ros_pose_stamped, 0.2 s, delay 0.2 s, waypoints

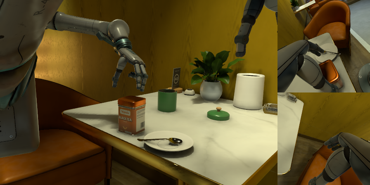R 514 -250 1047, 0 0 -100, 99 -15 0, 93, tips 15 -10 122, 21 103 119, 4 105 123, -13 105 119, -28 102 98. L 426 182 913, -25 -15 -96, -45 89 -2, 93, tips 15 8 122, 24 -101 119, 6 -103 123, -9 -32 78, -19 -32 70. Camera 107 -544 1058, 44 88 -21, 90 -44 2
right_pose: {position: {x: 0.5138, y: -0.2500, z: 1.0466}, orientation: {x: -0.759, y: -0.652, z: -0.001, w: 0.000}}
right_gripper: {position: 0.0931}
right_thumb: {thumb_x: 0.0149, thumb_y: -0.0097, thumb_z: 0.1220}
right_index: {index_x: 0.0212, index_y: 0.1034, index_z: 0.1191}
right_middle: {middle_x: 0.0040, middle_y: 0.1049, middle_z: 0.1229}
right_ring: {ring_x: -0.0125, ring_y: 0.1054, ring_z: 0.1195}
right_little: {little_x: -0.0283, little_y: 0.1015, little_z: 0.0984}
left_pose: {position: {x: 0.4265, y: 0.1815, z: 0.9129}, orientation: {x: 0.228, y: -0.962, z: 0.044, w: 0.141}}
left_gripper: {position: 0.0931}
left_thumb: {thumb_x: 0.0151, thumb_y: 0.0077, thumb_z: 0.1224}
left_index: {index_x: 0.0239, index_y: -0.1014, index_z: 0.1195}
left_middle: {middle_x: 0.0059, middle_y: -0.1026, middle_z: 0.1230}
left_ring: {ring_x: -0.0091, ring_y: -0.0319, ring_z: 0.0781}
left_little: {little_x: -0.0185, little_y: -0.0317, little_z: 0.0701}

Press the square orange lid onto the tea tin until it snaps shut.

right_pose: {position: {x: 0.5143, y: -0.2499, z: 1.0471}, orientation: {x: -0.759, y: -0.652, z: 0.000, w: 0.000}}
right_thumb: {thumb_x: 0.0148, thumb_y: -0.0097, thumb_z: 0.1220}
left_pose: {position: {x: 0.3920, y: 0.1841, z: 0.9356}, orientation: {x: 0.228, y: -0.962, z: 0.042, w: 0.143}}
left_thumb: {thumb_x: 0.0150, thumb_y: 0.0075, thumb_z: 0.1225}
left_index: {index_x: 0.0239, index_y: -0.1015, index_z: 0.1195}
left_middle: {middle_x: 0.0058, middle_y: -0.1028, middle_z: 0.1230}
left_ring: {ring_x: -0.0092, ring_y: -0.0318, ring_z: 0.0777}
left_little: {little_x: -0.0180, little_y: -0.0317, little_z: 0.0703}
